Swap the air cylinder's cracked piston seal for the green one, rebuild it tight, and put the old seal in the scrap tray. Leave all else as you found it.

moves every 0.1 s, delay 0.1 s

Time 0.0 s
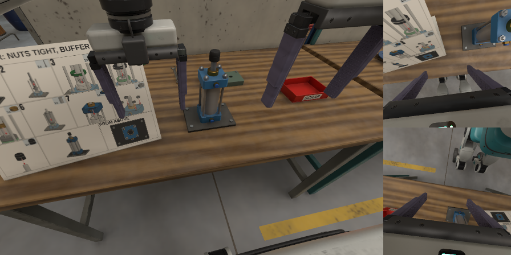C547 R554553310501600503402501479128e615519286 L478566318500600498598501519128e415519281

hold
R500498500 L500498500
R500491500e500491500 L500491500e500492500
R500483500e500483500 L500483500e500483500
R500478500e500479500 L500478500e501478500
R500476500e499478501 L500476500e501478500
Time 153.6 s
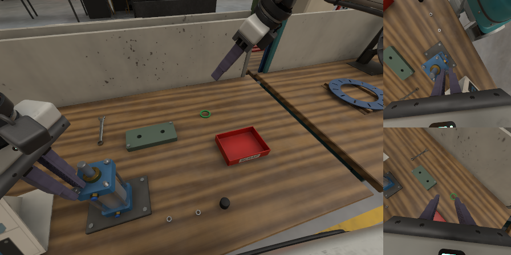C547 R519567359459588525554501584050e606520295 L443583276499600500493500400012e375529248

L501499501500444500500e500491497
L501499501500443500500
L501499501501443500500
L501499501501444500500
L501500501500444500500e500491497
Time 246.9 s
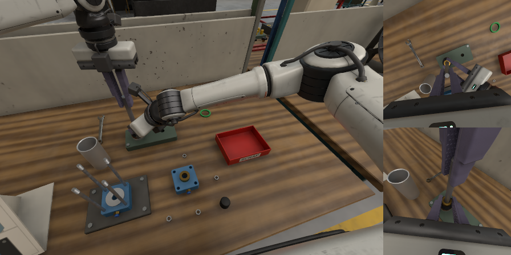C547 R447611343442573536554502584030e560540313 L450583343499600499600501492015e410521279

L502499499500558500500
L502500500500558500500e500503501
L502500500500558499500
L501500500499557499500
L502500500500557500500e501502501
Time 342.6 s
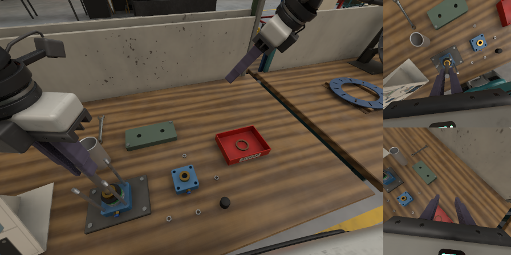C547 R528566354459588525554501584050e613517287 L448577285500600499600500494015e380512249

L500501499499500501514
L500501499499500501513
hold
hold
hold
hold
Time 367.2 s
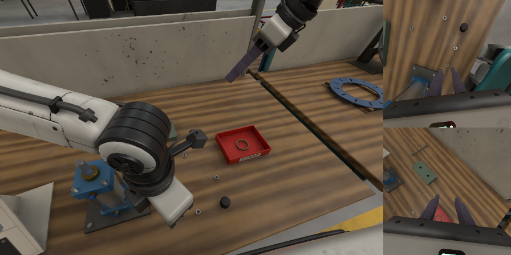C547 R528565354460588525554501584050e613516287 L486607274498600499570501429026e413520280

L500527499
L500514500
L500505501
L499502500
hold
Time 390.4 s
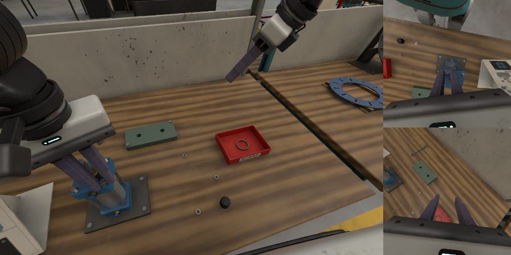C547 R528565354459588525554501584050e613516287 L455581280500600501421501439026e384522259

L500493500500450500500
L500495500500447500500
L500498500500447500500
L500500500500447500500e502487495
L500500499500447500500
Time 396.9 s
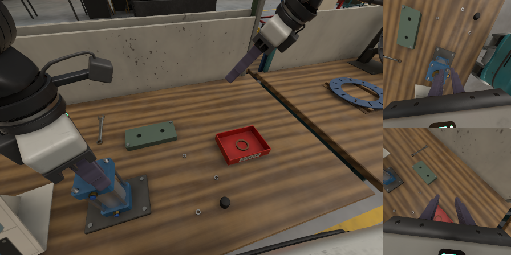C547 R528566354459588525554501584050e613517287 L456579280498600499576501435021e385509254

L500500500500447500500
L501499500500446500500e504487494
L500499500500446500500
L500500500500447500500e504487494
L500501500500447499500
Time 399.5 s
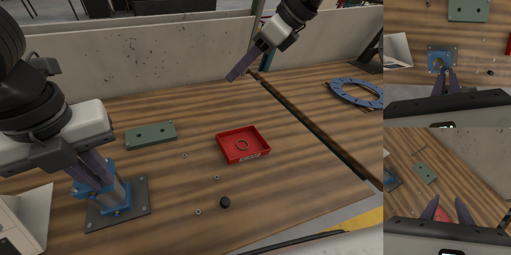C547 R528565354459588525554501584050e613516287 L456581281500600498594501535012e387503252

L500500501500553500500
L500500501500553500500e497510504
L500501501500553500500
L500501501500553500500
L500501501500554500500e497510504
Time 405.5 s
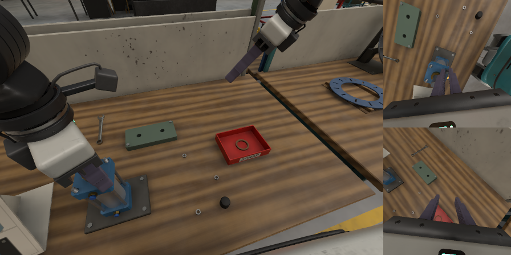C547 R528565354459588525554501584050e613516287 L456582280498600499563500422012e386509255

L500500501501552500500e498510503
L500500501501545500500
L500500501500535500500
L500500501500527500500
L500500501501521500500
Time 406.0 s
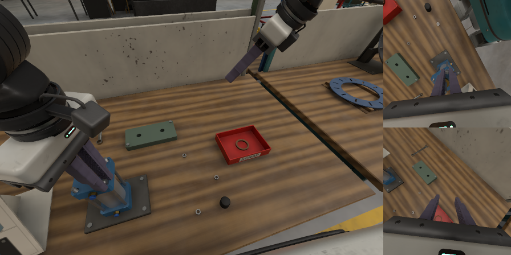C547 R528565354459588525554501584050e613516287 L456582280498600500480500402012e385514257

L500500501501516500500e498500499
L500500501500513500500
L500500501500508500500
hold
hold
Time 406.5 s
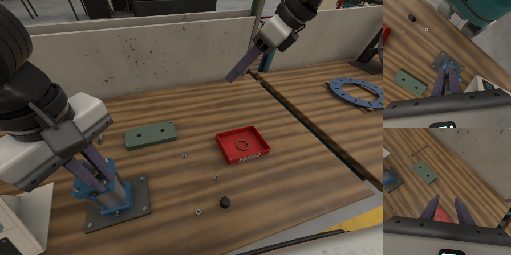C547 R528566354459588525554501584050e613517287 L455582280499600501452500412012e384516257

L500500501501500500514
L500500501501500500510
hold
hold
L500499500
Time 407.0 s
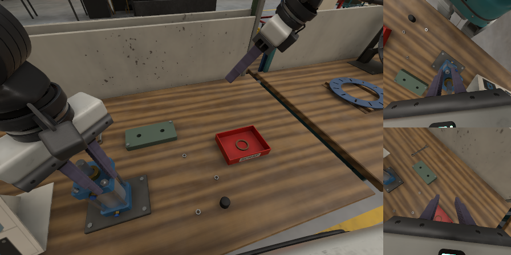C547 R528566354459588525554501584050e613517287 L455582280499600501452501412025e384516257

L499494499
L500488500500499500504
L505486505500495500500
L512489513500490500500
L521500523499482500500
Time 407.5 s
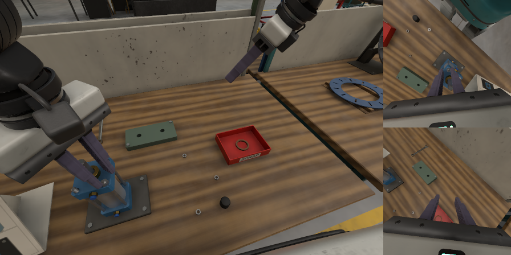C547 R528566354459588525554501584050e613517287 L457577282499600502457501410022e385514257

L528513531499474500500e529495526
L531526535500471500500e533500529
L531534537501471500500e534507529
L530539535501471499500e533512527
L529541534501472499500
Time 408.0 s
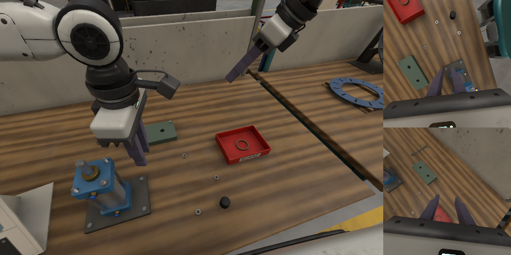C547 R528565354460588525554501584050e613516287 L473588299498600499505500400026e402513272

L528541533501473500500
L528541533501473500500
L528542532502473499500
L526541530502475499500
L520533524501481500500e528519509
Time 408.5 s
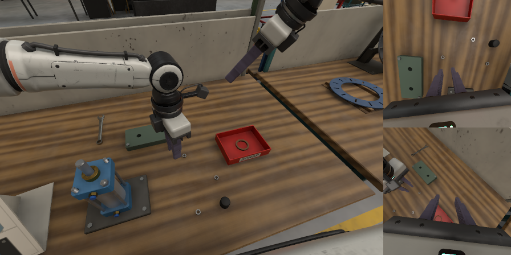C547 R528566354460588525554501584050e613516287 L488611317498600499554500416026e421525284

L513523515501487500500
L507513508
L503506503501498499500
hold
L499501500
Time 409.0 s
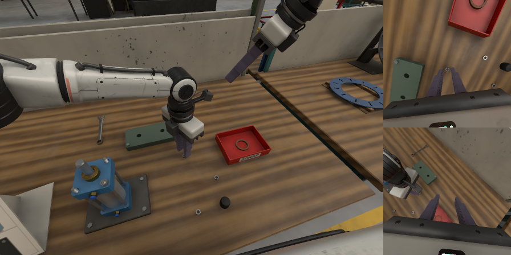C547 R528566354459588525554501584050e613516287 L494620324499600499567500426026e431532287

hold
hold
L500505500500498500500
L501510499500496500500
L501513499500496500500
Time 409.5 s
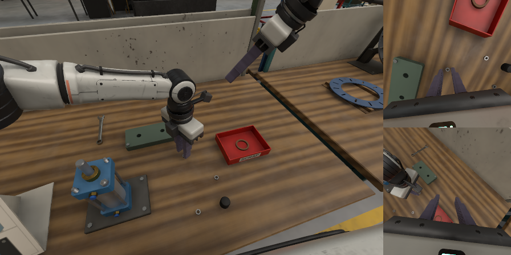C547 R528566354459588525554501584050e613517287 L494622324499600499569500427026e431533287

L501512499500497500500
L501508499500498500500
L500504501
hold
L500500500
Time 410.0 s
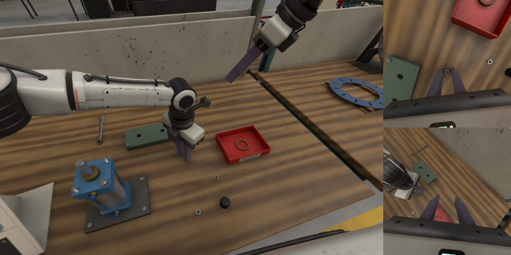C547 R528566354459588525554501584050e613517287 L494626323499600499572500430026e432535288

L500500500500500500474
hold
L500500500
hold
hold
hold
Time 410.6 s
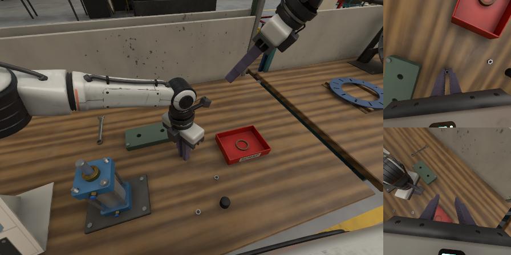C547 R528566354459588525554501584050e613516287 L494626323499600499572500430012e432536288

L500492500
L500482500
L497467498500496500500e494478497
L493456495500491500500e489469494
L483450489500482500500
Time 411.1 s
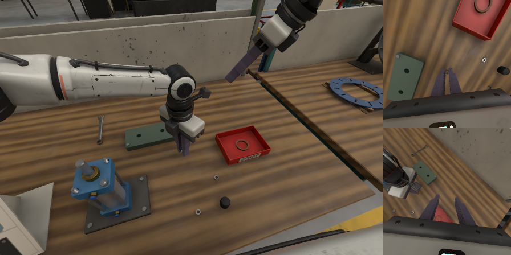C547 R528566354459588525554502584050e613517287 L493616323499600500575501434012e430531287

L473450482499471500500
L465451477499464500500
L462453474499460500500e463465474
L461454474498458500500e465465469
L460454475498458501500
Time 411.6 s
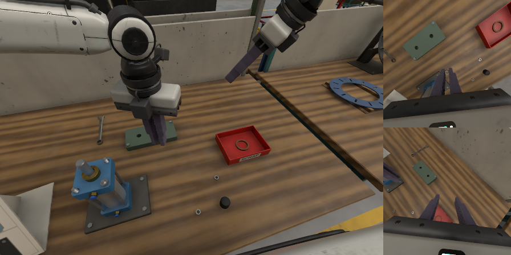C547 R528566354459588525554502584050e613517287 L477588312500600500599500489012e412511277

L458455475498457501500
L456458475499456500500
L453467473499453500500e467482454
L452480471498449500500e469488453
L458501474499449500500e472499461
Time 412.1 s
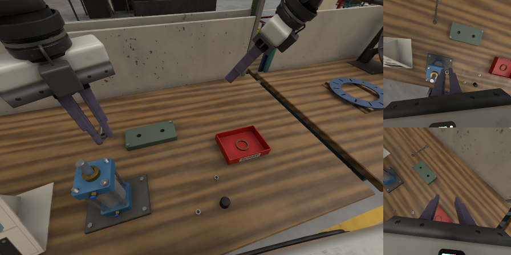C547 R528566354459588525554502584050e613517287 L452567299501600499573499569012e393498254

L465520480499453501500e477506471
L477526488499464501500e486507484
L489523494499476500500e494505494
L497515498500488500500
L500507499
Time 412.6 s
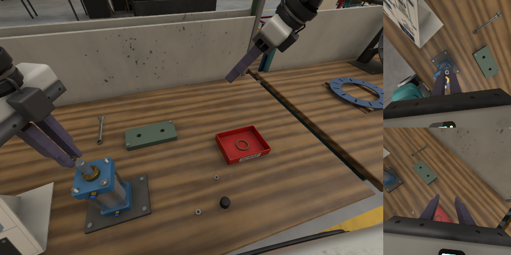C547 R528566354459588525554502584050e613517287 L438576291502600499513501599012e383499240

L500502500
hold
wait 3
L501502500
L502505500
L502506499
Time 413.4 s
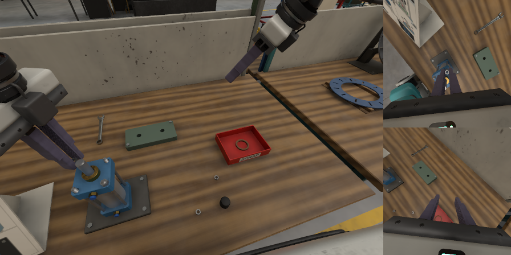C547 R528566354459588525554501584050e613516287 L438577291502600499513500599012e382500241

L501506499
L501505499
L500504500
hold
L501502500
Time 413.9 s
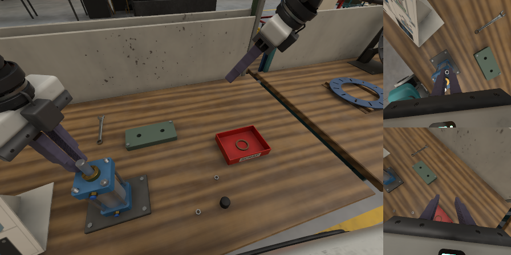C547 R528565354459588525554501584050e613516287 L439580291501600500513500599012e383500242

hold
hold
L501501500
L501502500499502500500
L501503500499513500500
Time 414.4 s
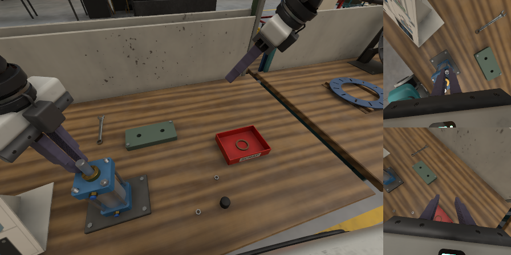C547 R528566354459588525554501584050e613516287 L439581291501600499513500599012e383501242

L501502499500527499500
L501503499500541499500e496509502
L501503499500551500500
L501503499500554500500
L501503499499555500500e496510504
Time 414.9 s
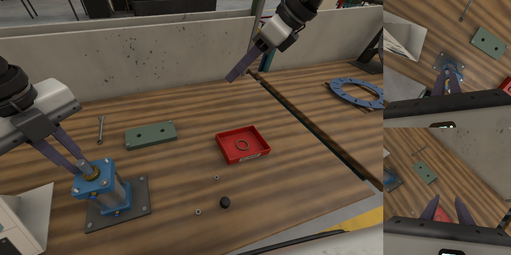C547 R528566354459588525554501584050e613517287 L439581291500600499565501576012e381504243

L501503499499555500500
L500503499499555500500
L500502499499555500500e497509502
L500502499499555500500
L501502499499555500500
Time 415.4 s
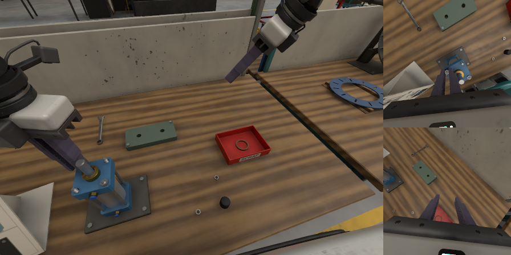C547 R528566354459588525554501584050e613517287 L440581290499600499598501482012e379509244

L501502500499555500500e498506503
L501502500499555500500
L501502500500553500500
L501502500500546499500
L501502500500536500514e499504501
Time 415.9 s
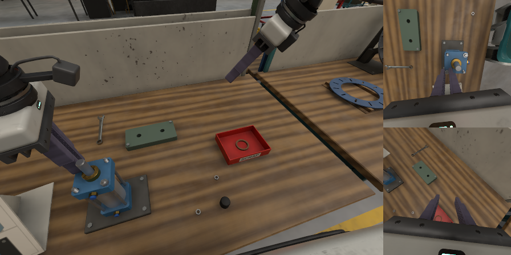C547 R528565354459588525554501584050e613516287 L439581289498600501535501406012e378514246

L501502500500520500509
hold
hold
hold
hold
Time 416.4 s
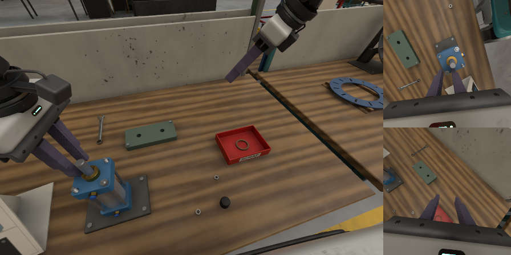C547 R528565354459588525554501584050e613516287 L439582289498600501502501400026e377515246

L500499500
L500493500500496500500
L500488500500488500500
L500492500500472500500
L500498500500458500500e501492497
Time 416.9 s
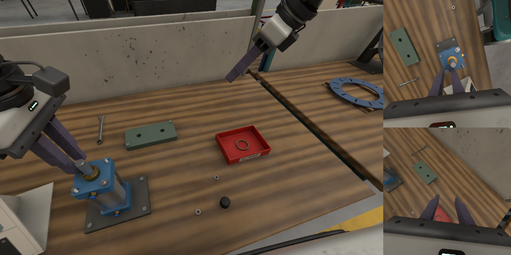C547 R528565354459588525554501584050e613516287 L439579289498600501511501401021e378514246

L500500500500452500500
L500500500500450500500
L500500500500450500500e502491497
L500500500500450499500
L501500499500450499500
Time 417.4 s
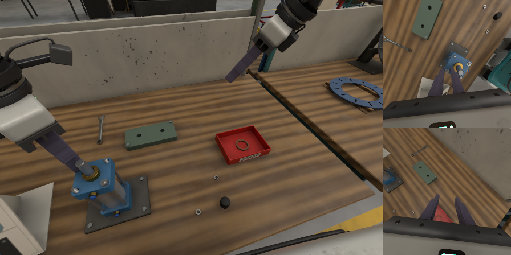C547 R528566354459588525554501584050e613517287 L440579289498600499584501446021e379510245

L500500499500450500500e504491497
L500500500499450500500
L501501501500453500500
L500505501500467500500e503494499
L500508500500482500479
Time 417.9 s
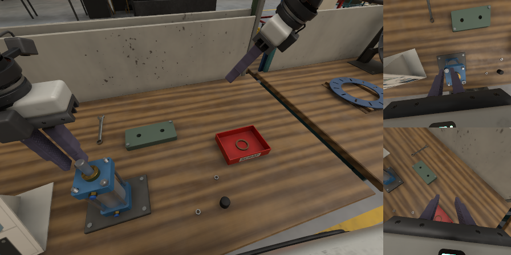C547 R528565354459588525554501584050e613516287 L440579290500600498593501536021e380506243

L500506500500492500500
hold
hold
hold
hold
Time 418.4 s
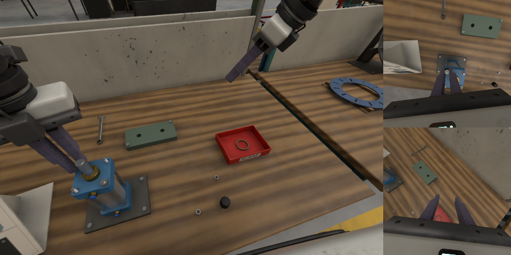C547 R528565354459588525554501584050e613516287 L439581291500600498585501552012e381505243

L501500501500503499500
L501500501500514499500
L501500501500528500500
L501500501500542500500e497506502
L501500501500551499500
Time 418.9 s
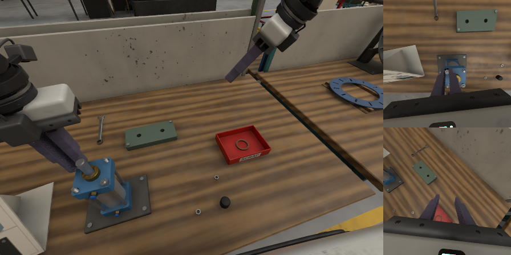C547 R528565354459588525554501584050e613516287 L440581290499600498595501532012e380506244

L501500501500555499500
L501500501501556499500e497509502
L501500501501555499500
L501500501500555500500e498506502
L502501501500556500500
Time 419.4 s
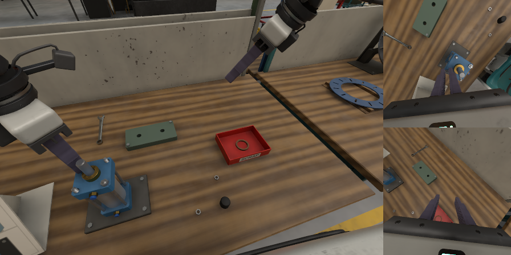C547 R528566354459588525554501584050e613517287 L440581289498600499577501437012e379511245

L502501500500556499500
L502501500500556499500e497508501
L502500500500554499500
L502500500500546499500
L502500500500536499515
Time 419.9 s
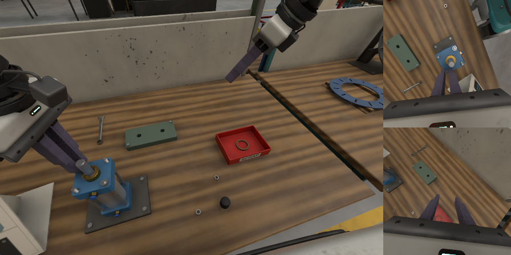C547 R528566354459588525554501584050e613517287 L439581289498600501484501401012e378515247

L502500500500521500509
hold
hold
hold
hold
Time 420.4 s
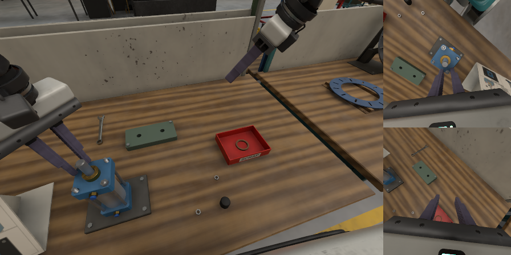C547 R528566354459588525554501584050e613517287 L439581289498600502452501412021e377517247

L500500500500498499500
L500498500500486499500e501494497
L500495500500471500500
L500493500500457500500
L500495500500448500500e502492498
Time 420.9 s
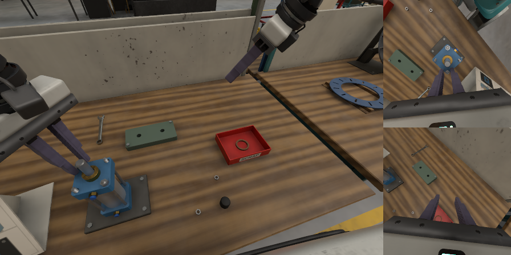C547 R528566354459588525554501584050e613517287 L439580289499600502472501404021e377515247

L500497499500444500500e503489497
L500499499500443500500
L500500500500443500500e503491497
L500500500499443500500
L500499500499443500500
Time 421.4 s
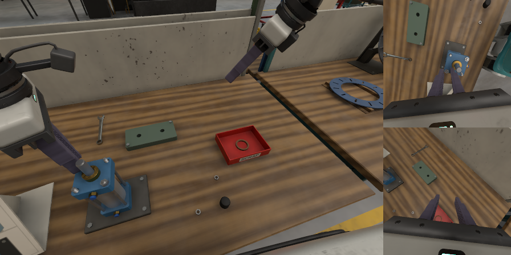C547 R528566354459588525554501584050e613517287 L440579289498600500570501429021e379510245

L500500500500443500500e503490497
L500500500501444500500
L500500500500444500500e503489495
L500503500500443499500
L500505501500445500500
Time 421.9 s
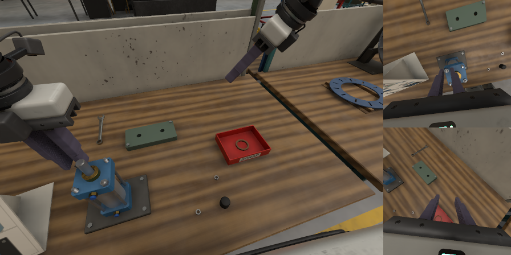C547 R528566354459588525554501584050e613516287 L440579290499600498596501529021e381505243

L500506500500453500500e504492498
L500505500500464500479e503492498
L500503499500480500500
hold
L500500500500499500500
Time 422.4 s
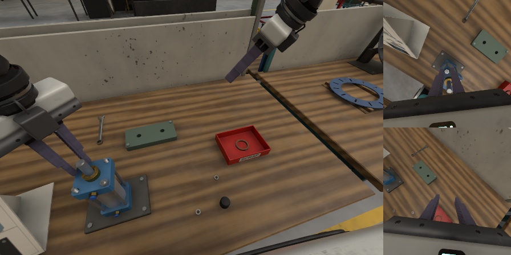C547 R528566354459588525554501584050e613517287 L439581291501600498549501587021e382502243

hold
hold
hold
hold
L500500501500514500500
L500500501500528500500
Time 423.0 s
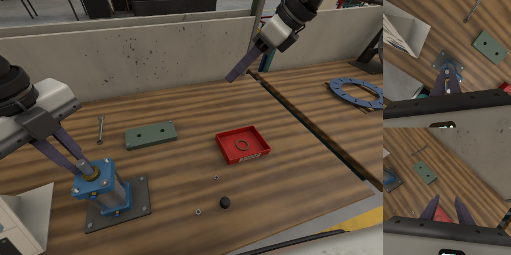C547 R528566354459588525554501584050e613517287 L439581291501600498551501586012e382502243

L500500501500539499500e496507501
L500500501500548499500
L500500501501552500500
L500500501501552500500e497509502
L500500501500552500500
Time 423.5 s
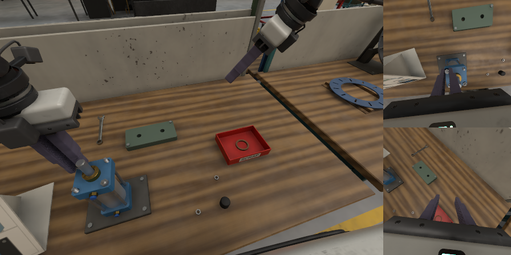C547 R528566354459588525554501584050e613517287 L440581290499600498598501520012e380506244

L501500501500553500500
L501500501500553499500e497507502
L501500501500552499500
L502500501500552500500
L502500501500552500500e498507502
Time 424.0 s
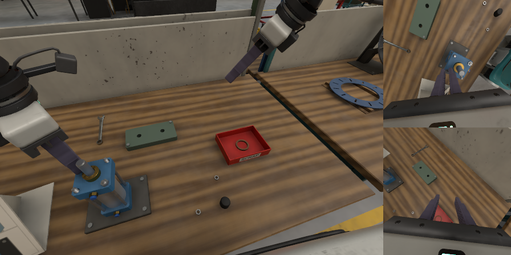C547 R528566354459588525554501584050e613517287 L439582289498600499570501429012e379511245

L502500501500553499500
L503500501500553499500
L503500500500552499500e498506502
L503500500500552499500
L503500500500553499500
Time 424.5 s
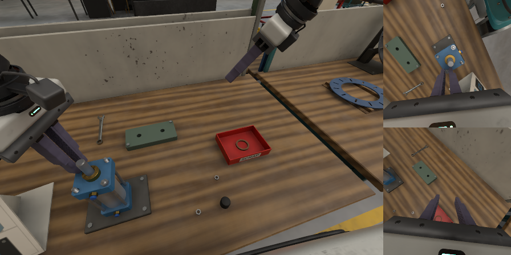C547 R528565354460588525554501584050e614517287 L439582289498600501479500402012e378515247

L503499499500551499500e498506500
L502499499500544499500
L502499499499534499514
L502499499499519499509
hold
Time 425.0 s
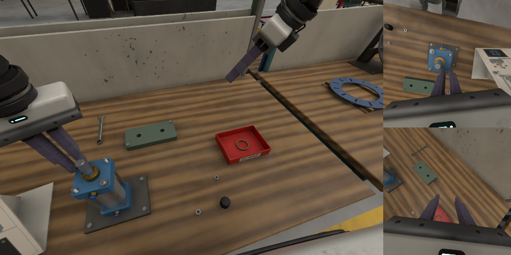C547 R528565354459588525554501584050e613516287 L438581289499600502416500446012e377518247

L502499498500501499500
hold
hold
L500500500500498500500
L500499500500486500500
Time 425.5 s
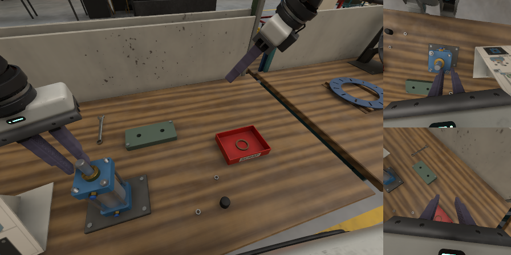C547 R528565354459588525554501584050e613516287 L438581289500600502414501448021e377518247

L500497500500472500500e502492498
L500494500500460500500
L500493500500451500500
L500496500500447500500e502491498
L500498500500447500500e503490498
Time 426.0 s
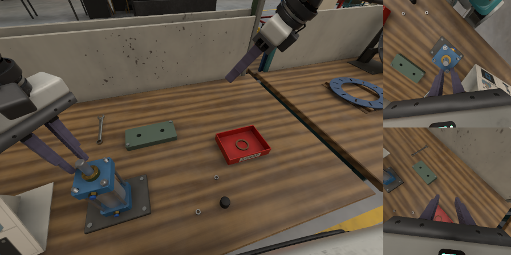C547 R528565354459588525554501584050e613517287 L439579289499600502467501406021e377515246

L500499500500447500500
L500500500500447500500e502492497
L500500500499447500500
L500500500500446500500
L500500500500446500500e502490496
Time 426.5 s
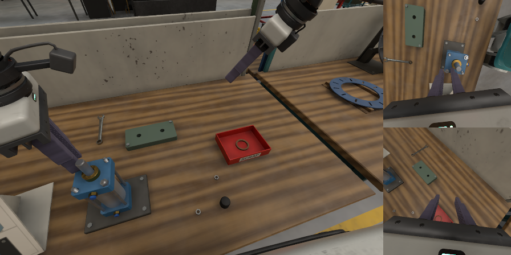C547 R528565354459588525554501584050e613516287 L440578289498600499563501423021e379510245

L500500499500447500500
L500500500500447500500
L500500500500447500500e503491496
L500500500500447499500
L500500500500446500500e504489496
